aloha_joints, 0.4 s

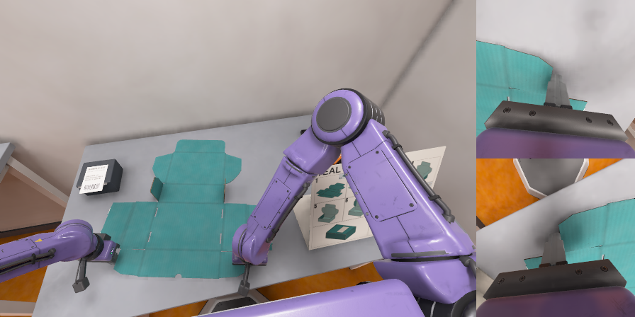R joints 104 1 35 125 -103 -44 150, 257 -65 13, 0 0 -100, 18 98 0, 0. L joints 112 76 22 120 -98 -57 55, 332 358 13, 0 0 -100, 18 98 0, 0. Torso joints 830. Base. Head -9 53. Camera 125 -12 740, 59 -9 -80, -16 -99 0
[1.958, 1.331, 0.387, 2.102, -1.704, -0.986, 0.955, 0.00, 1.807, 0.022, 0.610, 2.175, -1.800, -0.775, 2.623, 0.00, 0.830, 0.000, 0.000, 0.000, -0.157, 0.924]

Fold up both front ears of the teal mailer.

[2.063, 1.508, 0.389, 2.106, -1.471, -1.045, 0.684, 0.00, 1.807, 0.191, 0.631, 2.280, -2.069, -0.756, 2.722, 0.00, 0.830, 0.000, 0.000, 0.000, -0.157, 0.924]
